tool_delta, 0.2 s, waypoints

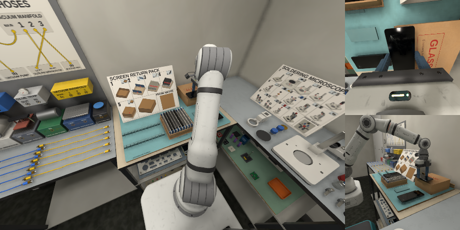R 174 500 704, 0 100 0, -40 0 92, 67. Base. Head -23 46. Camera 612, 0 72 69, 100 0 0

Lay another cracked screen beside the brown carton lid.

R501500510500500501494
